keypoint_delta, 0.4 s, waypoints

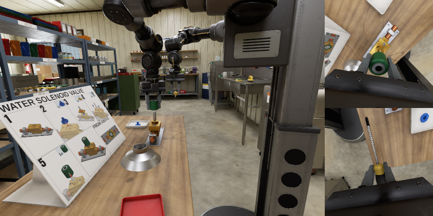R 77 160 1057, 0 100 -1, -100 0 8, 26. L -48 182 804, 0 100 0, 95 0 33, 43. Camera 336, -1 23 97, 100 3 0

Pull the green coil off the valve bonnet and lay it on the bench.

R500500500474499502526499498 L577518420492501496510501503
